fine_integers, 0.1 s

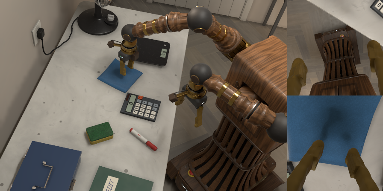R 429 -461 789, 0 0 -100, -94 -33 0, 38. L 426 -62 919, 0 0 -100, 0 -100 0, 100. Camera 1096 444 1965, -42 -48 -77, -82 56 10
42925,-46090,78881,25590,-18217,45,3831,42582,-6183,91943,-31385,2,22,10000

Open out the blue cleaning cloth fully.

40494,-45535,79195,28600,-13001,24,3231,42574,-6179,91940,-31392,1,-6,10000
